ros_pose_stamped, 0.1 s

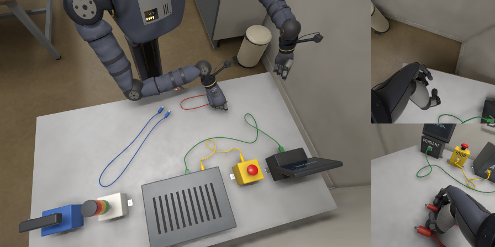R 443 148 -1, 9 36 -93, 97 -25 0, 13, tips 18 27 106, 18 66 108, 6 43 73, -10 40 64, -22 40 57. L 539 405 107, 61 -51 -61, 14 -69 71, 14, tips 17 -27 106, 17 -68 108, 6 -44 74, -10 -40 66, -21 -40 59. Base. Camera 710 -274 826, -31 23 -92, 55 84 2
right_pose: {position: {x: 0.4428, y: 0.1483, z: -0.0015}, orientation: {x: -0.777, y: -0.600, z: -0.151, w: 0.118}}
right_gripper: {position: 0.0131}
right_thumb: {thumb_x: 0.0178, thumb_y: 0.0268, thumb_z: 0.1061}
right_index: {index_x: 0.0177, index_y: 0.0663, index_z: 0.1082}
right_middle: {middle_x: 0.0064, middle_y: 0.0435, middle_z: 0.0733}
right_ring: {ring_x: -0.0098, ring_y: 0.0403, ring_z: 0.0644}
right_little: {little_x: -0.0218, little_y: 0.0401, little_z: 0.0570}
left_pose: {position: {x: 0.5385, y: 0.4048, z: 0.1075}, orientation: {x: 0.878, y: 0.186, z: 0.274, w: 0.346}}
left_gripper: {position: 0.0142}
left_thumb: {thumb_x: 0.0171, thumb_y: -0.0266, thumb_z: 0.1064}
left_index: {index_x: 0.0171, index_y: -0.0678, index_z: 0.1080}
left_middle: {middle_x: 0.0058, middle_y: -0.0438, middle_z: 0.0739}
left_ring: {ring_x: -0.0100, ring_y: -0.0404, ring_z: 0.0663}
left_little: {little_x: -0.0211, little_y: -0.0396, little_z: 0.0590}
base: {forward: 0.0000, left: 0.0000, turn_left: 0.000}

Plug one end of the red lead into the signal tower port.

right_pose: {position: {x: 0.4440, y: 0.1486, z: -0.0043}, orientation: {x: -0.777, y: -0.600, z: -0.150, w: 0.118}}
right_gripper: {position: 0.0136}
right_thumb: {thumb_x: 0.0174, thumb_y: 0.0264, thumb_z: 0.1065}
right_index: {index_x: 0.0177, index_y: 0.0664, index_z: 0.1081}
right_middle: {middle_x: 0.0064, middle_y: 0.0433, middle_z: 0.0738}
right_ring: {ring_x: -0.0098, ring_y: 0.0404, ring_z: 0.0660}
right_little: {little_x: -0.0218, little_y: 0.0401, little_z: 0.0581}
left_pose: {position: {x: 0.5385, y: 0.4046, z: 0.1075}, orientation: {x: 0.878, y: 0.186, z: 0.274, w: 0.346}}
left_gripper: {position: 0.0140}
left_thumb: {thumb_x: 0.0171, thumb_y: -0.0268, thumb_z: 0.1064}
left_index: {index_x: 0.0172, index_y: -0.0679, index_z: 0.1077}
left_middle: {middle_x: 0.0058, middle_y: -0.0435, middle_z: 0.0738}
left_ring: {ring_x: -0.0100, ring_y: -0.0403, ring_z: 0.0666}
left_little: {little_x: -0.0214, little_y: -0.0396, little_z: 0.0585}
